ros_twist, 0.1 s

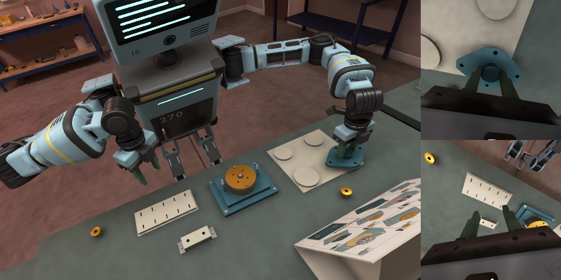R 392 -183 193, 0 0 -100, -62 78 0, 50. L 513 445 48, 0 0 -100, 0 100 0, 39. Base. Camera 883 -104 676, -72 18 -67, 37 91 -16

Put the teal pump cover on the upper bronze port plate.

right_twist: {linear: {x: 0.000, y: 0.000, z: 0.000}, angular: {x: 0.00, y: 0.00, z: 0.00}}
right_gripper: {position: 0.050}
left_twist: {linear: {x: -0.008, y: -0.032, z: 0.103}, angular: {x: 0.00, y: 0.00, z: 0.00}}
left_gripper: {position: 0.001}
cmd_vel: {linear: {x: 0.000, y: 0.000}, angular: {z: 0.00}}
